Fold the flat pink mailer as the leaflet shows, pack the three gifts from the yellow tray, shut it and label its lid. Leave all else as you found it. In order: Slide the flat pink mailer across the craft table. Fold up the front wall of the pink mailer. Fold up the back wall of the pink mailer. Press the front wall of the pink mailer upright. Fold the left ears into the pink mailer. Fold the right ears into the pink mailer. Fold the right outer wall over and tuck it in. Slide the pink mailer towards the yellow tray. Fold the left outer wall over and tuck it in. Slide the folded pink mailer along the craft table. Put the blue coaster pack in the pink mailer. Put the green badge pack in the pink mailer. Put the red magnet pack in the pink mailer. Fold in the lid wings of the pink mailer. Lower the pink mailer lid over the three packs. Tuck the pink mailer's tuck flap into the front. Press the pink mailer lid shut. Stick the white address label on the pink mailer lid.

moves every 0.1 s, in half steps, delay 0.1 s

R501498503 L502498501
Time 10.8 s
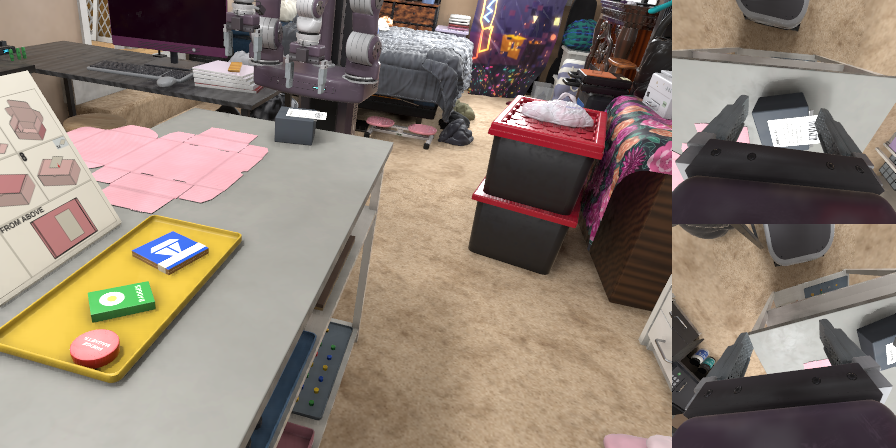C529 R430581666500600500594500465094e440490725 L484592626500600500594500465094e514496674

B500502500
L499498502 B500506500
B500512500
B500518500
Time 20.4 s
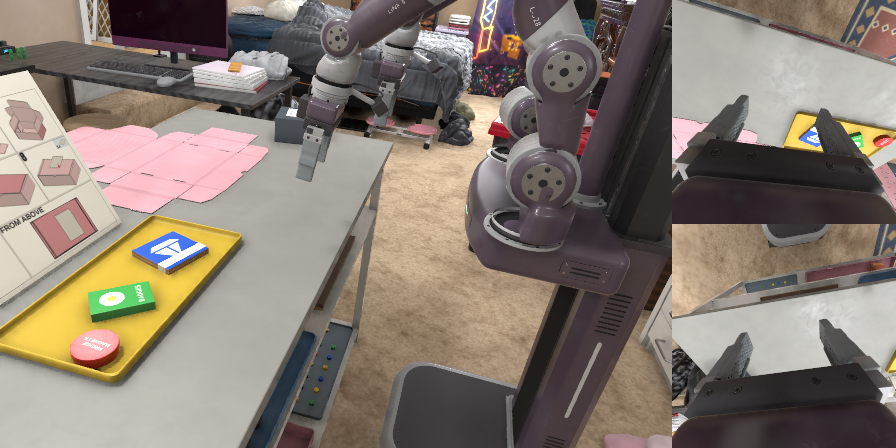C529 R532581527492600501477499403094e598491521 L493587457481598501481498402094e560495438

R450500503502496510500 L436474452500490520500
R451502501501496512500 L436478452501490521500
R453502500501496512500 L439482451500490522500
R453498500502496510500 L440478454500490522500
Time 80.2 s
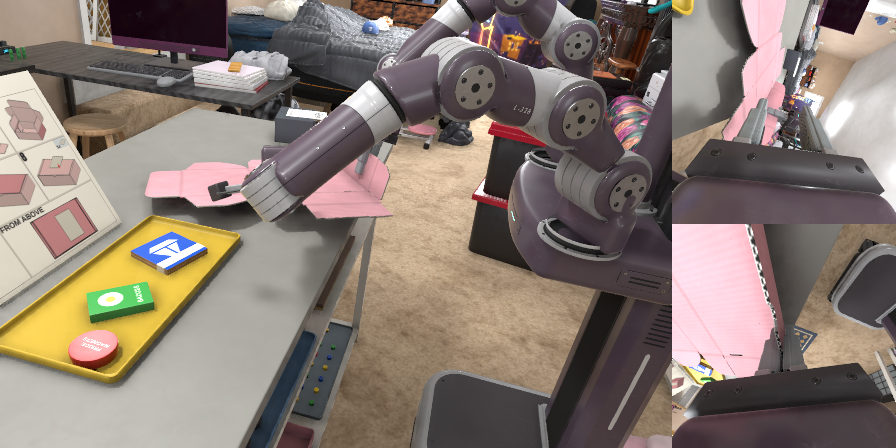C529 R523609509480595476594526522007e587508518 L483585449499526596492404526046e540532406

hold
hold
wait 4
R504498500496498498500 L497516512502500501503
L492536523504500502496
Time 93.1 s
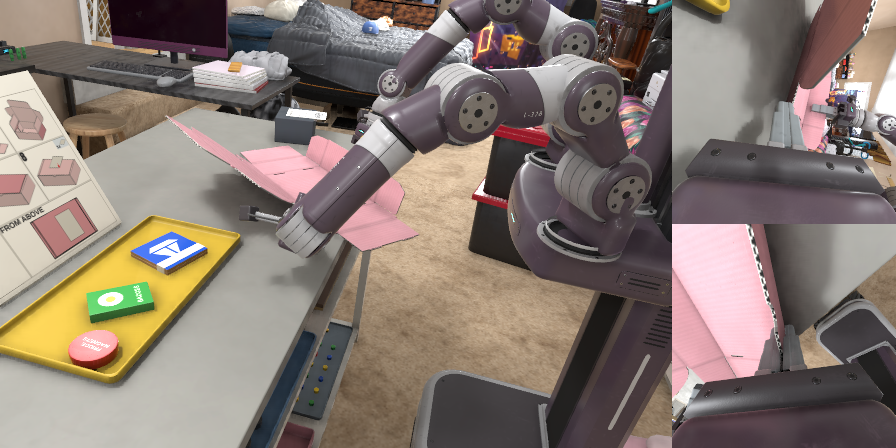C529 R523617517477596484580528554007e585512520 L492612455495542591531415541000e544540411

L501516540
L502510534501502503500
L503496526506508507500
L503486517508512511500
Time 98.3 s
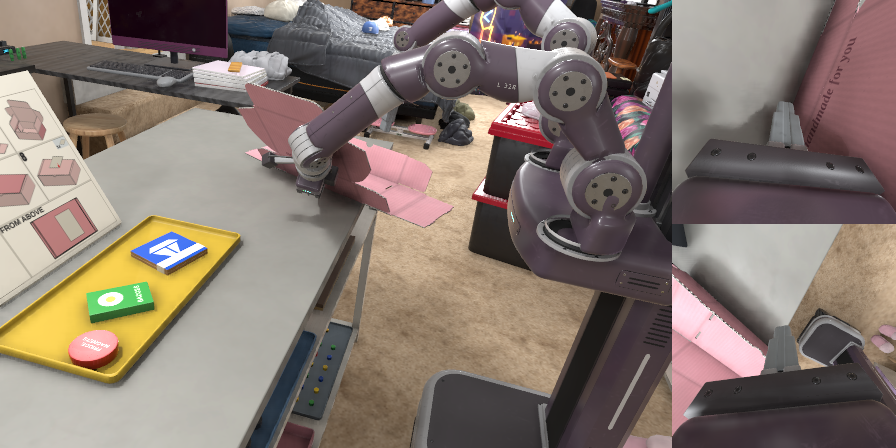C529 R541601571487599497593513535000e597506539 L499615499508567574521427564000e546533441

hold
hold
hold
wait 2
R501496498 L500498496
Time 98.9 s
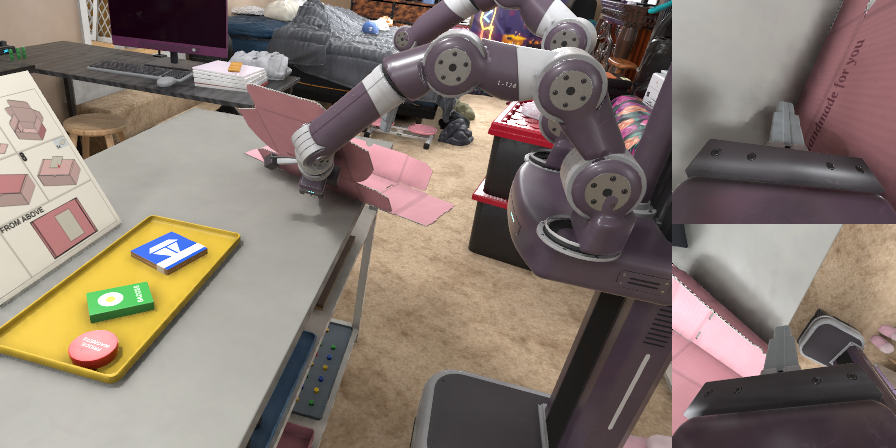C529 R541601571487599497593513535000e597506539 L500616499508569572519428567000e547532441

R502496496
hold
hold
hold
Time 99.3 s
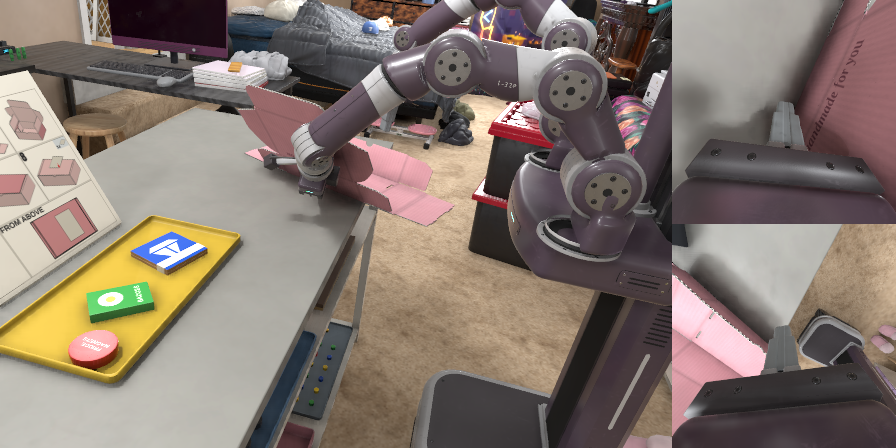C529 R541600570487599497593513535000e597506539 L500616499508569572519428567000e547532441

R502498496496514498500
R502498492490528498514
R502500490490534498506
R503502488490534498507
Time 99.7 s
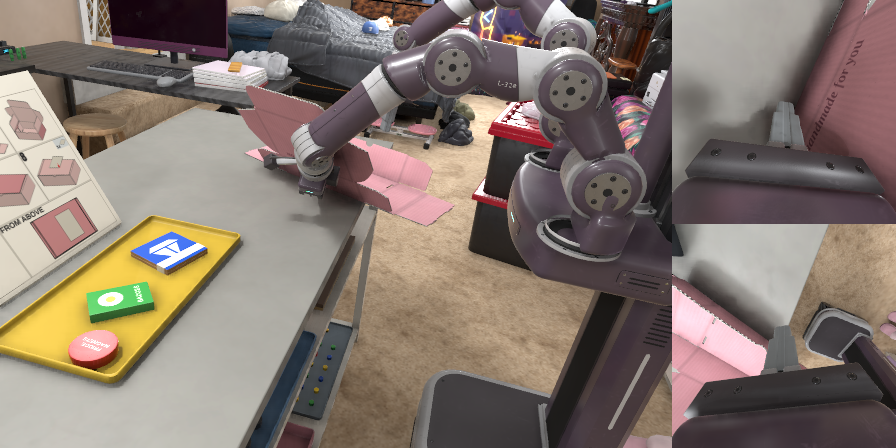C529 R541600569488599495597513521000e596506539 L500616499508569572519428567000e547532441

R503500488488534497500
R503500488489534495508
R503500488491534496500
R502498487490534498500
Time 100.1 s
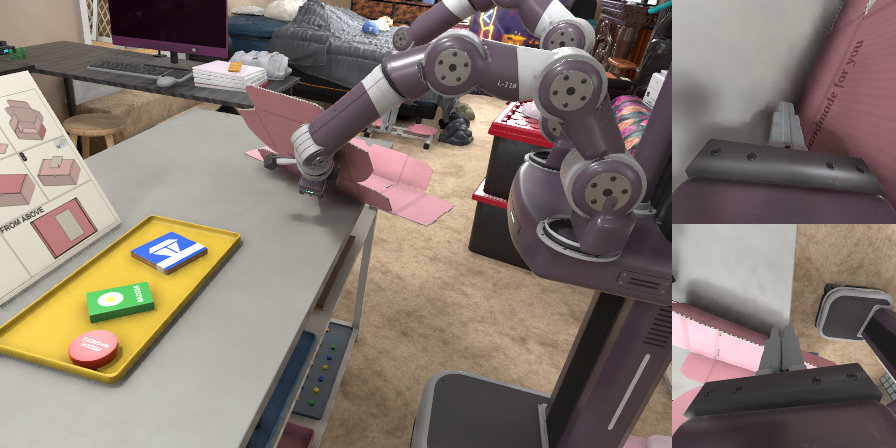C529 R541601567489599490599510494006e596506540 L500616499508569572519428567000e547532441

R501498489490534498500
R502500490488532497503
R502498490488532497500
R501498489490534498500
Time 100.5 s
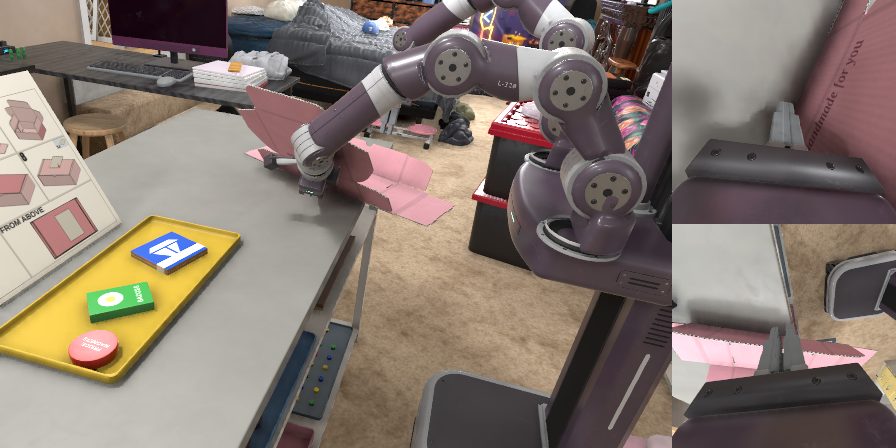C529 R541601565488598485594506468008e596506540 L500616499508569572519428567000e547532441

R502498487490534498500
R503498488488534497504
R503498488489534495500
R502500490491534496500
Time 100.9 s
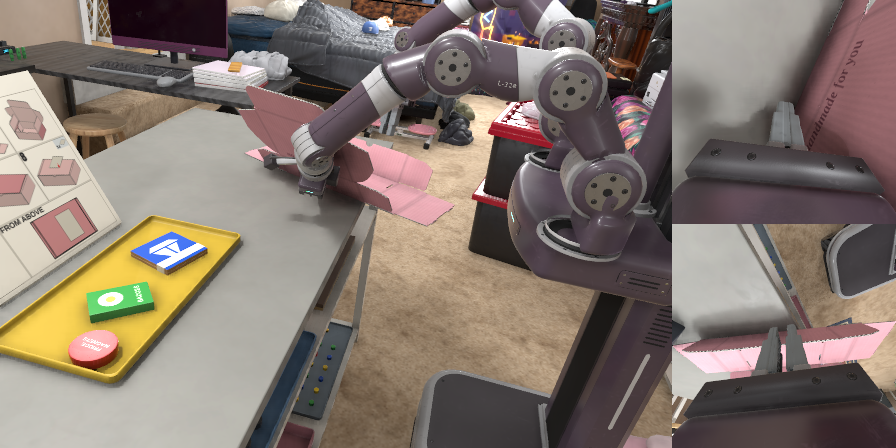C529 R541601563486597480582500443012e596506541 L500616499508569572519428567000e547532441

R501500489490534498500
R501498489490534498503
R502498490488532497500
R502498490488532497500
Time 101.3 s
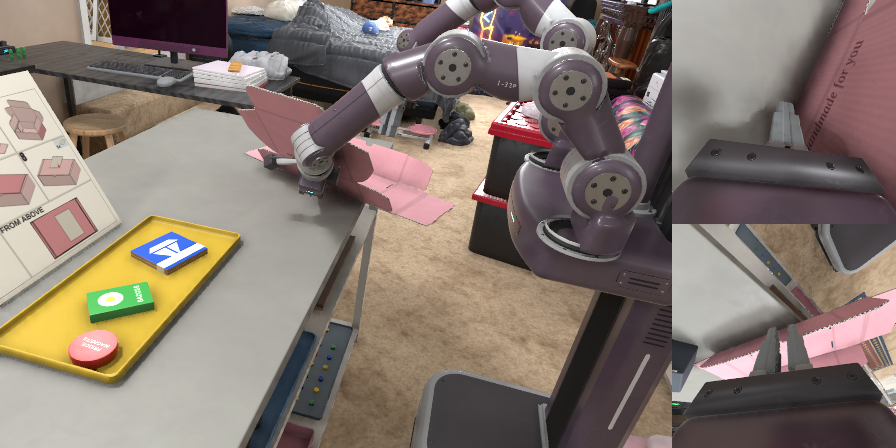C529 R541601560483596477565493424015e597506540 L500616499508569572519428567000e547532441

R501498489490534498500
R499498488490534498503
R501500489490534498500
R502500492490534498500
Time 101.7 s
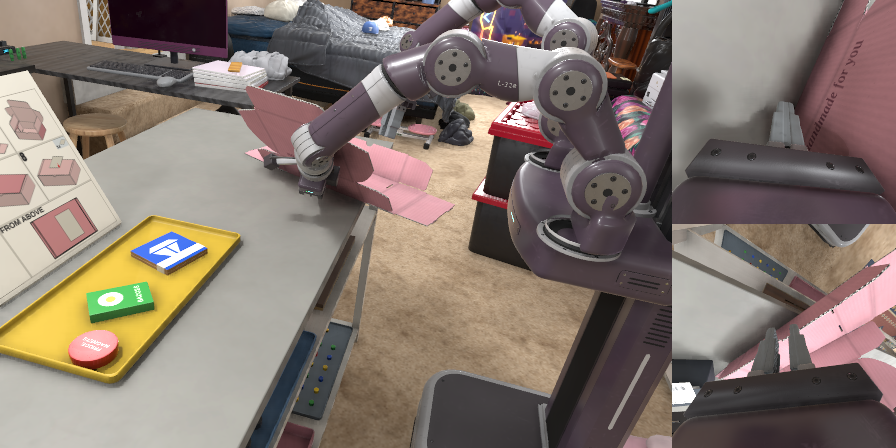C529 R541601558479594474543485411018e598505540 L500616499508569572519428567000e547532441

R502498492488532497500
R502498492488532497500
R502498492491534496500
R502498492491534496504
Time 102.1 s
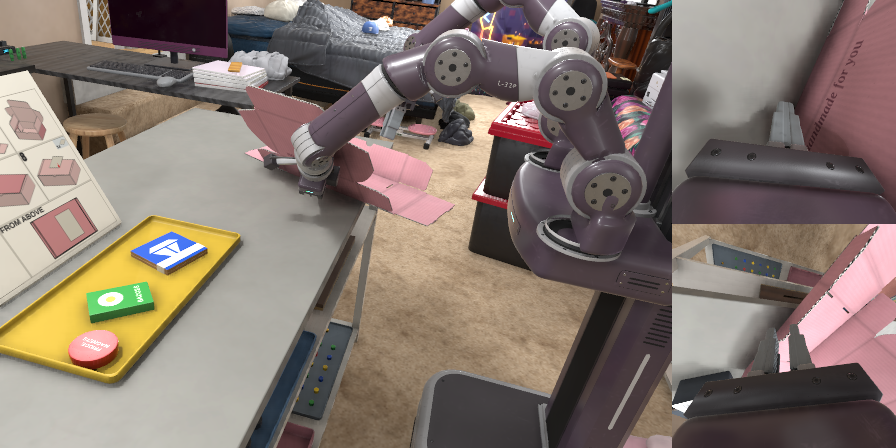C529 R541602557475593473518477404018e599505540 L500616499508569572519428567000e547532441

R500498491488534497500
R500500491490534498506
R500500491490534498500
R500498491490532498500
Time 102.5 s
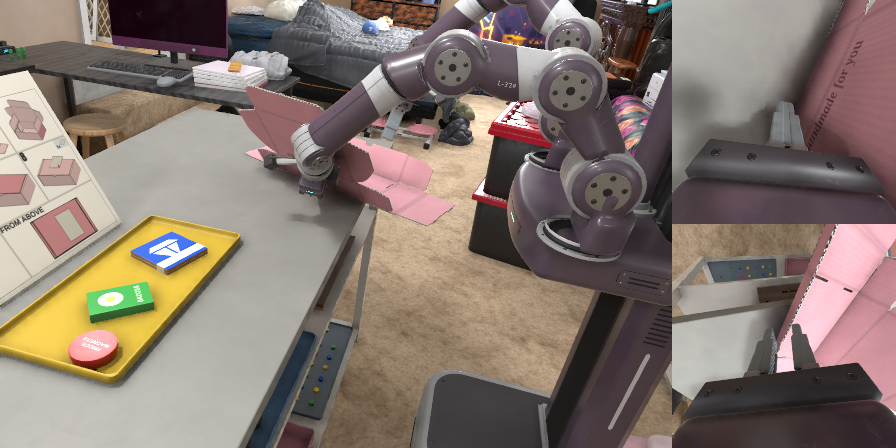C529 R541602555470591473492469405024e600504539 L500616499508569572519428567000e547532441

R502498492490532498500
R502500492488534497500
R500498491488534497500
R501498489490534498504
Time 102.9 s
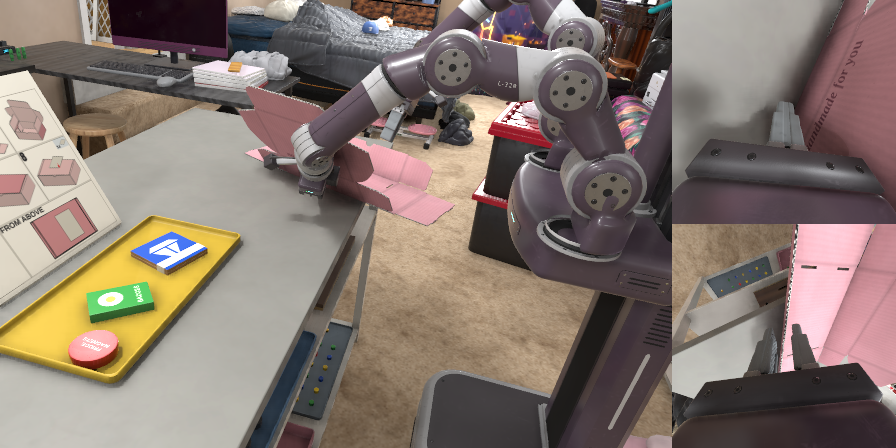C529 R540602553465590474467462414024e601503538 L500616499508569572519428567000e547532441

R502498492490534498500
R502502492491530496500
R494516490495518497500
R485532489
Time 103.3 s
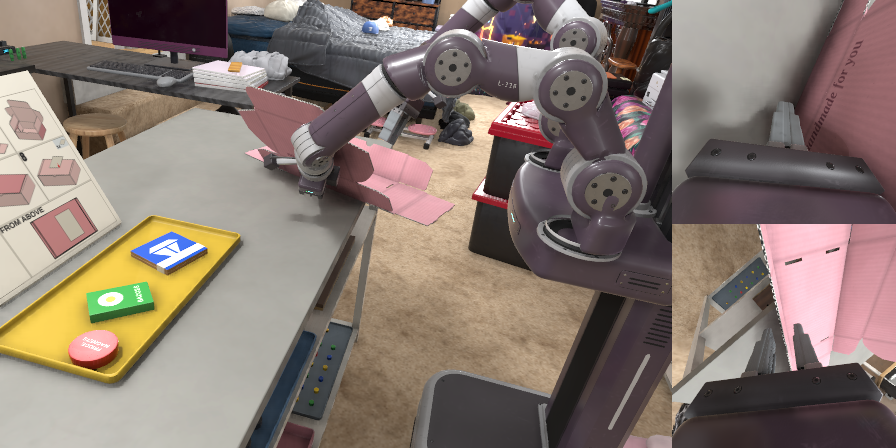C529 R540603552462589476447458427028e603502537 L500616499508569572519428567000e547533441

R481540489
R481540489
R485538486
R488536488
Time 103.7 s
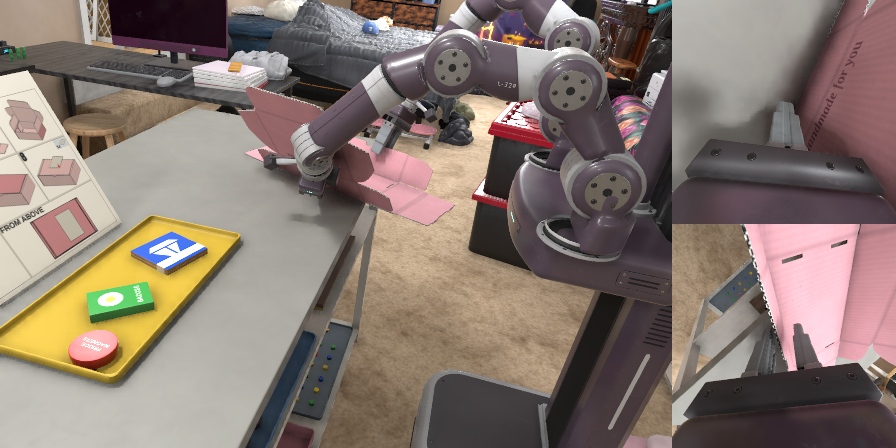C529 R536612549462589476446458427028e597507538 L499616499508569572519428567000e547532441

R494520493
R499506497
hold
hold
R502496501500500500472
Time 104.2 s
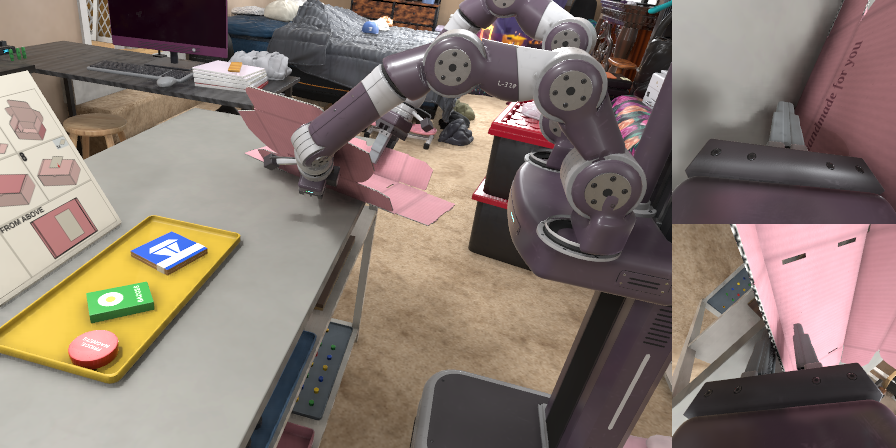C529 R534616548462589476446458427028e594510539 L500616499508569572519428567000e547532441

hold
R501498498
hold
hold
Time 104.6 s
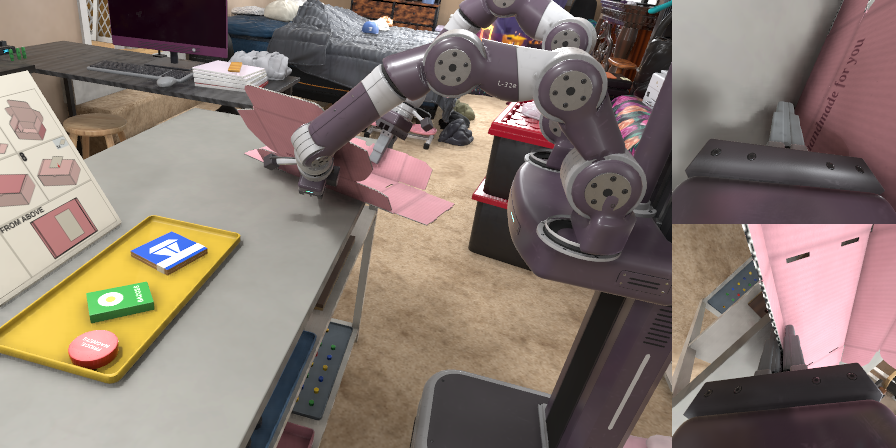C529 R534616548462589476446458427007e594510539 L500616499508569572519428567000e547532441

hold
L505496509512502499500
L507492517524502496500
L509490518527504495500
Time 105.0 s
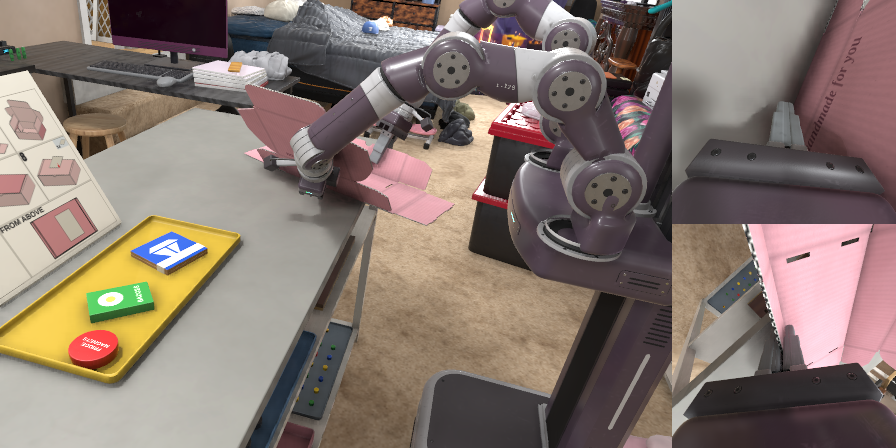C529 R534616548462589476446458427007e594510539 L500615500509564576519424562000e546533441

L509490518528504498500
L507492519528504498500
L508494520529504496500
L509492518529504496500
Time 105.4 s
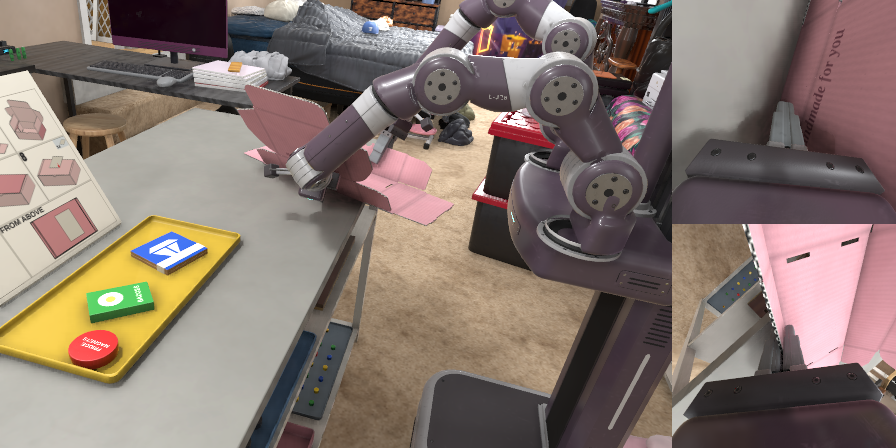C529 R534616548462589476446458427007e594510539 L501614505513547587519412544000e544539440

L510490516526504497500
L507490512
L507490512
L510490511497500501500
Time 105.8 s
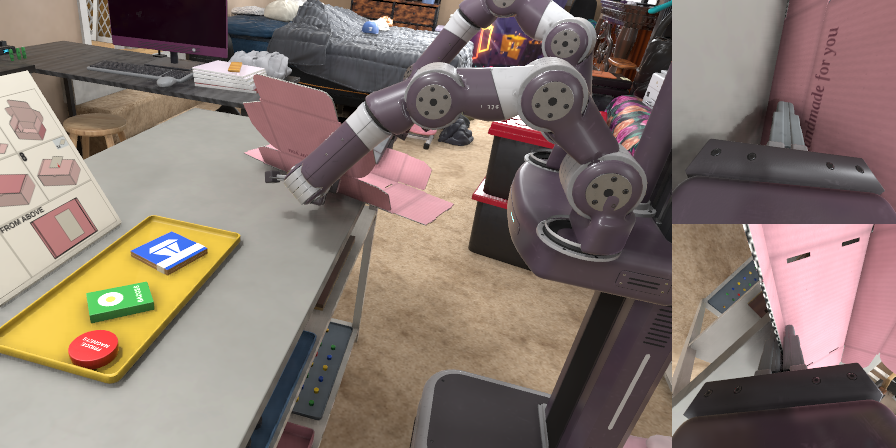C529 R534616548462589476446458427007e594510539 L503612508516534593518407531000e542545441

L511490510495500502500
L512492512495500502500
L514492513496500500500
L514494513494500499500
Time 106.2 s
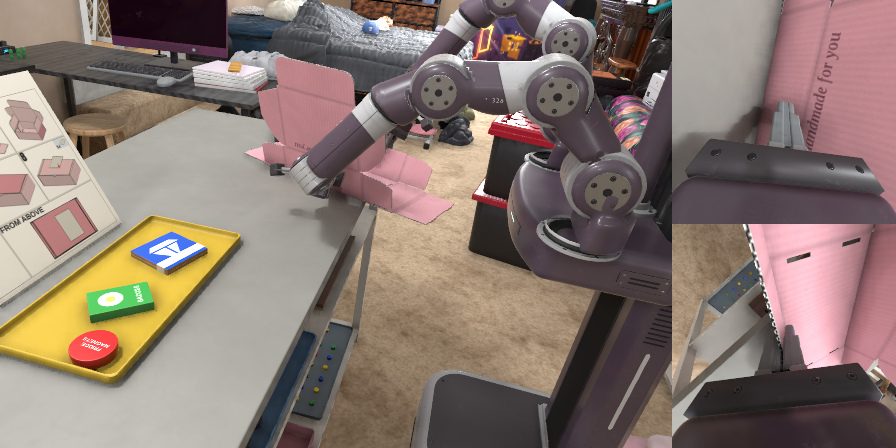C529 R534616548462589476446458427007e594510539 L505611511516537591519408535000e544542442

L512496512493500501500
L512496512495500502500
R501498498499500502500 L512496512493500501500
R503498499496500505500 L511496514493500501500
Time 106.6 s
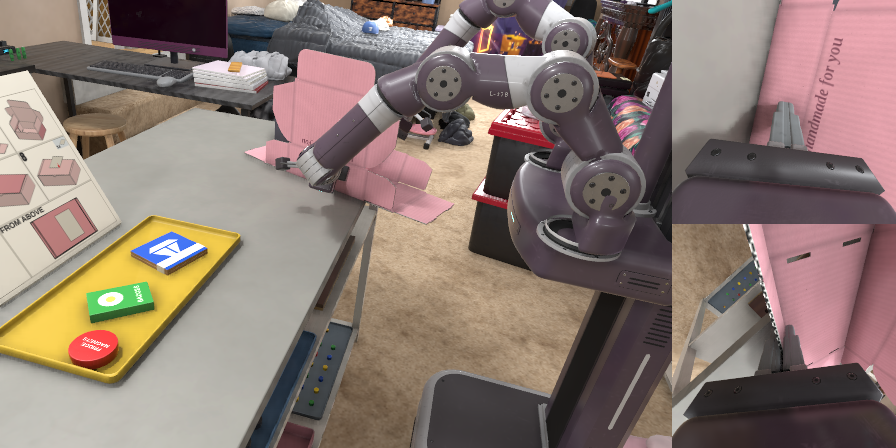C529 R534616548462589476446458427007e594510539 L507610513515542590519410539000e546539444

R503498499490500506500 L513498515493500501500
R504500500487500509500 L511498514493500501500
R504500500487500509500 L509500513495500502500
R504500500487500509500 L511500514495500502500
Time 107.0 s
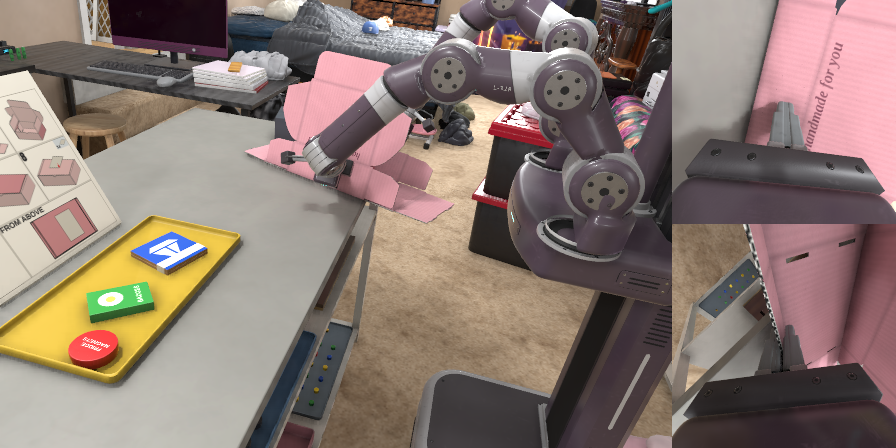C529 R535616549457585470448450431007e594512541 L509610516515547587520412544000e548536446

R504500502487500509500 L513502515493500501500
R504500500487500509500 L513500515493500501500
R503500499489500508500 L511500514495500502500
R503500499489502508500 L510502511495498502500
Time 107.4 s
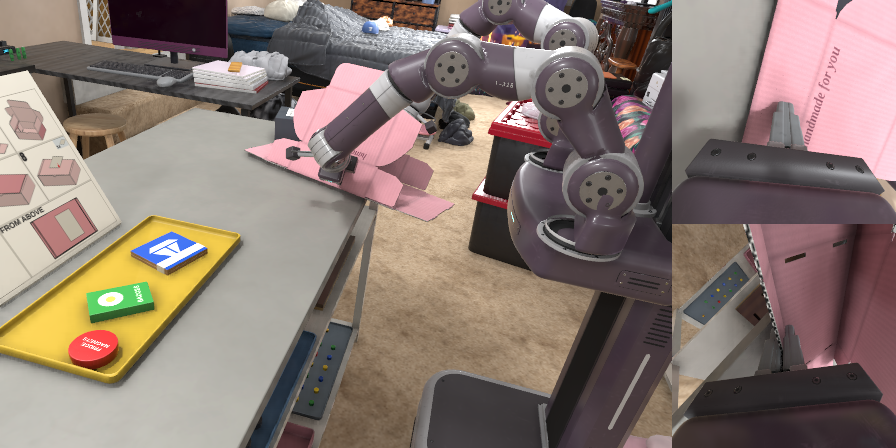C529 R535616549452579463452440435007e595514545 L511610519515551584521415548000e550535449

R503500499488502507500 L509504509493498501500
R503500499488502507500 L508506511
R504500497489502508500 L508506511496500500500
R502500496493502506500 L506506510495498502500
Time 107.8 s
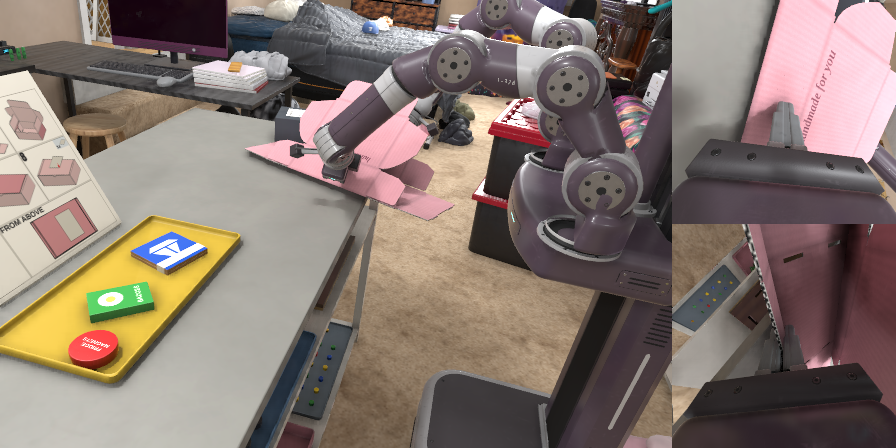C529 R536617550447573457456433440007e596517548 L513611521514555582521417552000e551533450

R502500496495502502500 L508506511495498502500
hold
L506502510
L505502509
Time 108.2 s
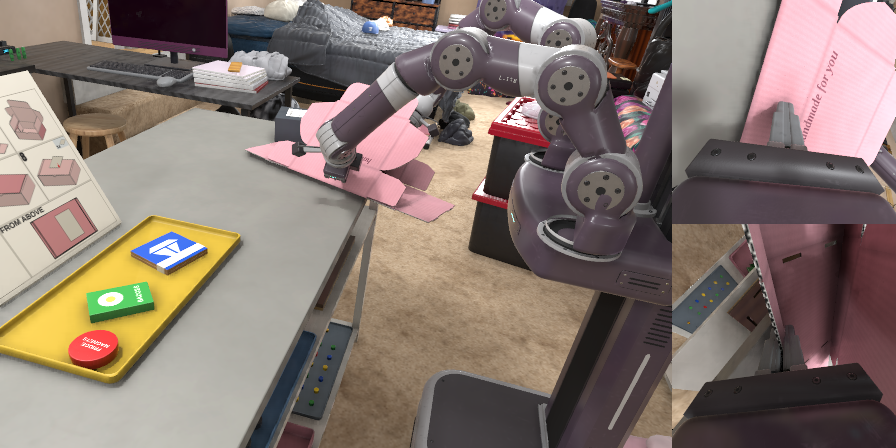C529 R536617550446572456457432441007e596518550 L513612521513559580521420556000e552532451

hold
hold
hold
hold
